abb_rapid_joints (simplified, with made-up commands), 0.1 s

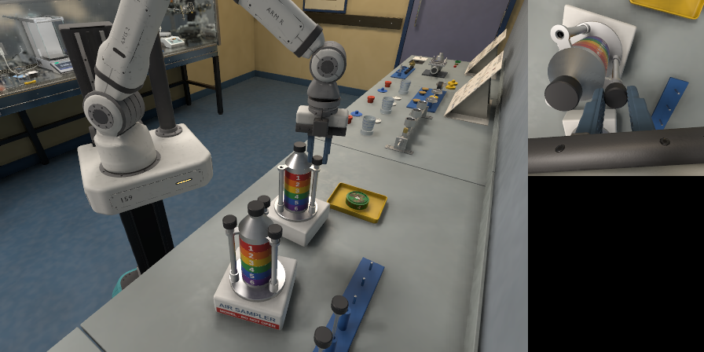R joints -47 27 102 0 51 -89, 416 387 240, 0 0 -100, 69 72 0, 25. Torso joints 556. Base. Camera 895 -47 613, -72 42 -56, 51 86 0
MoveAbsJ [-47.3,26.7,102.2,0.4,51.1,-88.9], v10, fine, tool0;
g_MoveTo 24.7;
Set_torso [556.2];
Set_base [0.0,0.0,0.0];

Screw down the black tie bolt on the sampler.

MoveAbsJ [-47.4,26.8,102.1,0.3,51.2,-56.5], v10, fine, tool0;
g_MoveTo 19.9;
Set_base [0.2,0.0,0.0];
